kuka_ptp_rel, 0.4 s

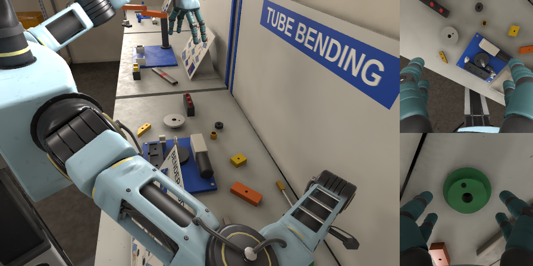R joints 19 76 -30 84 -102 78 -4, 417 -522 69, -1 1 -100, -100 -8 1, 92, tips 19 -54 131, 19 54 131, -19 54 131, -19 -54 131. L joints 110 7 -76 43 -88 115 -51, 562 93 437, 0 0 -100, 0 -100 0, 112, tips 19 66 131, 19 -66 131, -19 -66 131, -19 66 131. Torso joints 741. Base. Camera 0 -564 685, 55 57 -62, 73 -69 2

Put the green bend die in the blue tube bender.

R: PTP_REL {A1 -0.41, A2 0.27, A3 0.00, A4 0.47, A5 -0.07, A6 -0.56, A7 0.18}
R: GRIP(91.8)
L: PTP_REL {A1 0.00, A2 -0.05, A3 -0.02, A4 -0.13, A5 -0.02, A6 -0.01, A7 -0.08}
